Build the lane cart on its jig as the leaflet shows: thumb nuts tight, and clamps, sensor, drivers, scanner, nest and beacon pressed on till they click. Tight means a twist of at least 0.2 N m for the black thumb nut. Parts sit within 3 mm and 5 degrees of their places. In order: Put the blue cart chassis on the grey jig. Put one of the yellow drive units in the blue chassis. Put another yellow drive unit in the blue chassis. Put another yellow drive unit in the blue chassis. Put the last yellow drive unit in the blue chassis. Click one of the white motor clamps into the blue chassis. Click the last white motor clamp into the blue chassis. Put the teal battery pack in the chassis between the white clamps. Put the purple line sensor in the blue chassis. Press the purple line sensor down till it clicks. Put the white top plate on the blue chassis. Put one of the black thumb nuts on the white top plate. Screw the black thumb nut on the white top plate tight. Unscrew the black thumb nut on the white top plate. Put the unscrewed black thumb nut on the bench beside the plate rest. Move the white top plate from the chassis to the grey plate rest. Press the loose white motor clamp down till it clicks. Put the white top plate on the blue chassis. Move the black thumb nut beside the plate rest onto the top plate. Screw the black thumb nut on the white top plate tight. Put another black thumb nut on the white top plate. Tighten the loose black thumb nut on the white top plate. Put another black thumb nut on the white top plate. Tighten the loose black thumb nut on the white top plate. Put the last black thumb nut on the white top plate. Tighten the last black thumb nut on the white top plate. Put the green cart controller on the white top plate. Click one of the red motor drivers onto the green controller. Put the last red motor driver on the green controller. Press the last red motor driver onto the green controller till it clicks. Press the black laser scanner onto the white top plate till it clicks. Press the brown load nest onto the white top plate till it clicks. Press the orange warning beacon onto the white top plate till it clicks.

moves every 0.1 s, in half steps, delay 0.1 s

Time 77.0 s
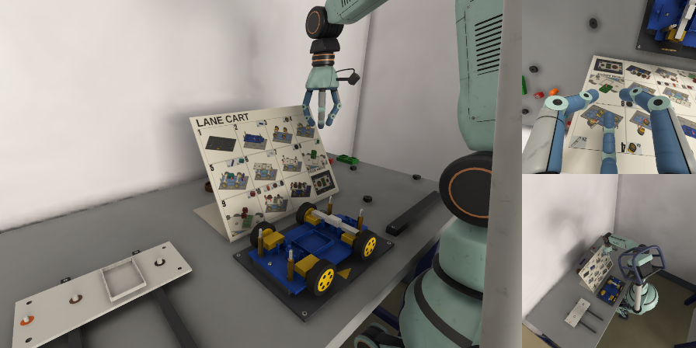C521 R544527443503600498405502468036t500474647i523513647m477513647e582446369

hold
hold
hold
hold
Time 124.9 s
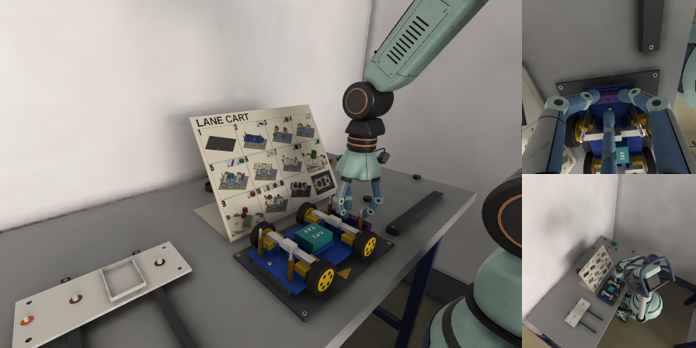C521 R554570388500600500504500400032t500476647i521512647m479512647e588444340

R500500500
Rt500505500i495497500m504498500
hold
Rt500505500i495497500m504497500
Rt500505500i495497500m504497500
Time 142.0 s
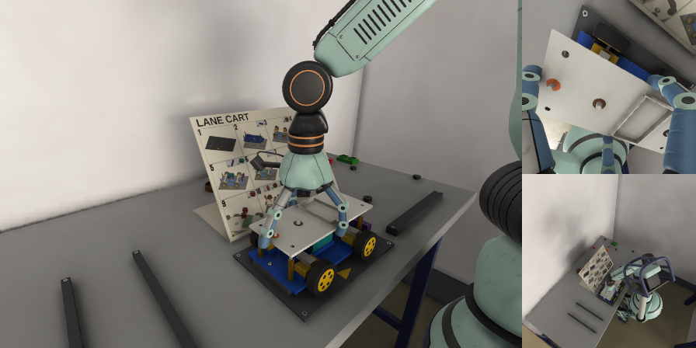C521 R521562361504600503577495564140t500401637i559533645m440532645e584445344

R500510500
R500510500
R500510500
R500510500
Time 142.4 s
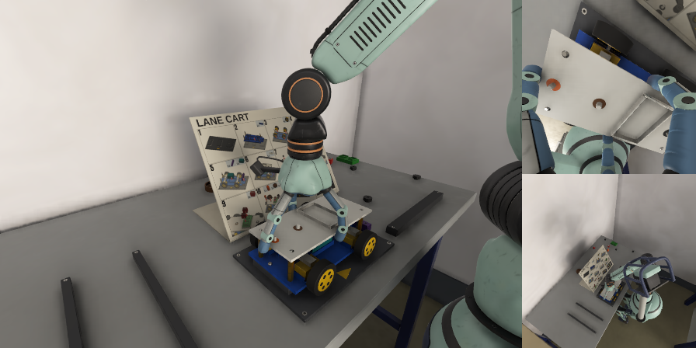C521 R521565361504600502577496564140t500401637i559533645m440532645e583446345

R500510500
R500510500
R500508500
R500504500
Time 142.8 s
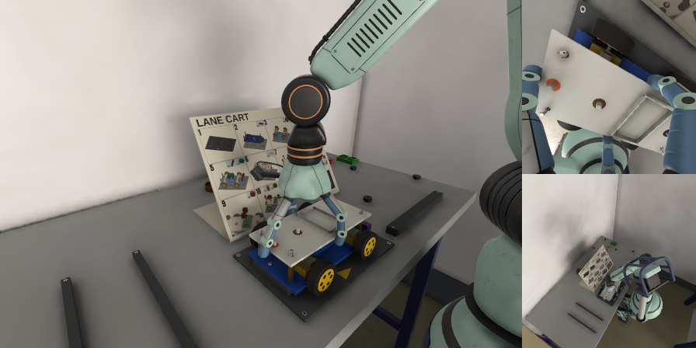C521 R521567361504600502577496564140t500401637i559533645m440532645e581446345

hold
R500498500
hold
R500500500
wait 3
Rt500501501i498500501m502501501
Rt500501500i499500500m501500500
Rt500498499i501501500m499501500
Rt500496497i503502500m498501500
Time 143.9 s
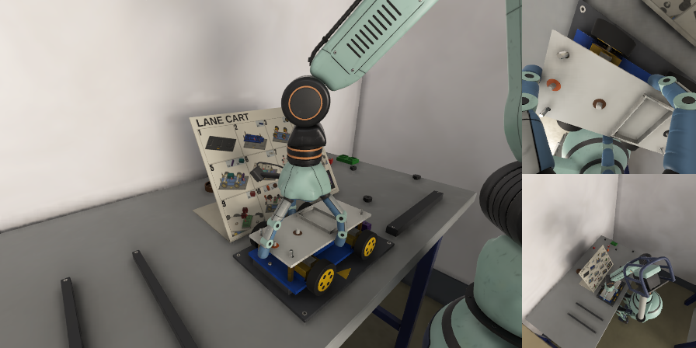C521 R521567361504600502577496564142t500401637i561534645m439532645e581446345

Rt500495496i510507500m490507500
Rt500492492i524515492m476516491
Rt500489489i528517485m472519485
Rt500494493i520512487m481513487
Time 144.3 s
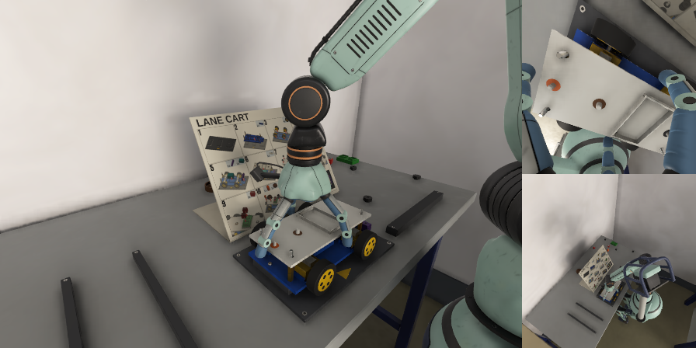C521 R521567361504600502577496564142t500393630i578544642m422543642e581446345

Rt500501499
Rt500504502
Ri500500499
R500498500
Rt500501501
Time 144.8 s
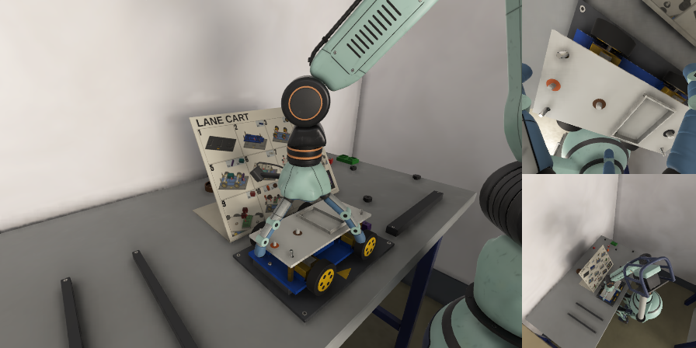C521 R521567361504600502577496564142t500394629i590552632m409552632e581446345

R500496500i502501499
R500488500
R498476498
R498468498
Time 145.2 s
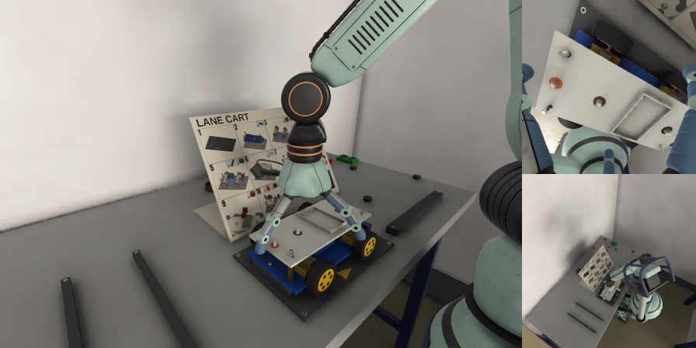C521 R521565361504600502577496564142t500395630i591553632m409552632e582446345

R500466500
R500472500
R498486500
hold
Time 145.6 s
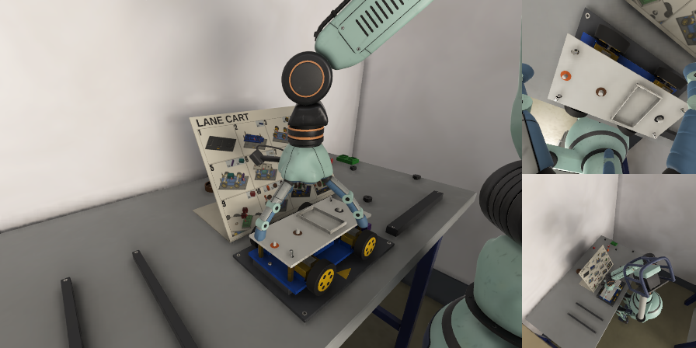C521 R521559361504600502577496564142t500395630i592553632m409552632e586445343

hold
hold
R513492517500488500500t500510509i490495507m510494508
R523486537500474500500t500511510i489494508m511494509
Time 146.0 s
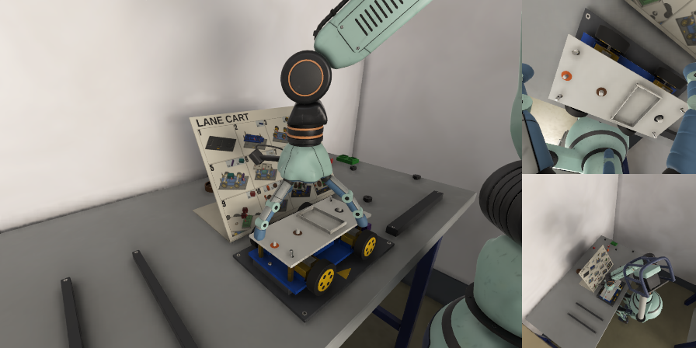C521 R521558361504600502576496565142t500395630i591553632m409552632e586445343

R536488554498464500500t500512509
R542492566498458500500t500513508i490494507m510494507
R539496559498464500500t500513507i489494508m513493507
R532498545500472500500i490494506m512493505
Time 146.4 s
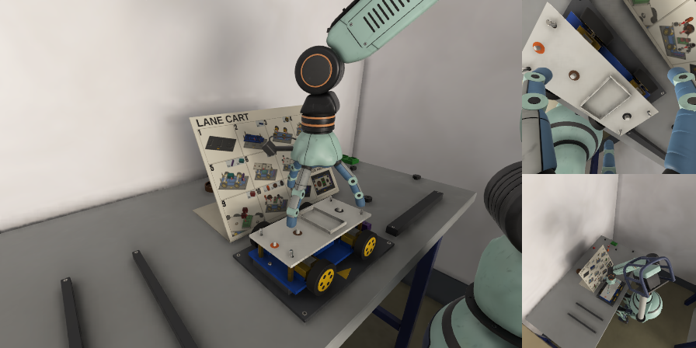C521 R529556373503600502556497583142t500412643i578545641m422545642e591444341

R536500554500468500500t500507503i490494504m510494503
R549502569500458498500t500505501i490494502m511493501
R563502584500448498500t500505500i488493500m511494500
R571504592500440500500t500506500i490494500m510494500
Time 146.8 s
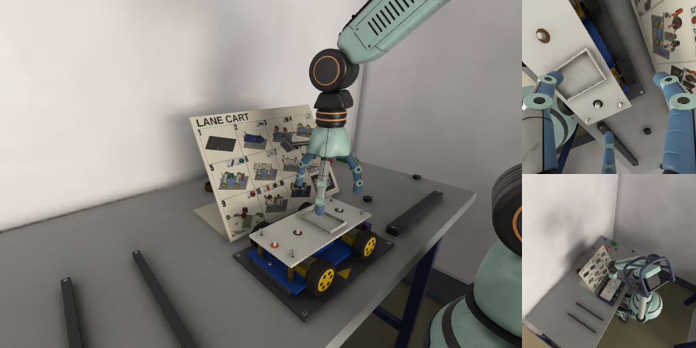C521 R538556387502600501530498595135t500422647i565538647m437536647e591444339

R577506591498438500500t500510500i490494500m510494500
R583506592500438500500t500510500i490494500m511494500
R588506587500438500500t500509500i490494500m510494500
R592510582500438498500t500508500i490494500m510494500
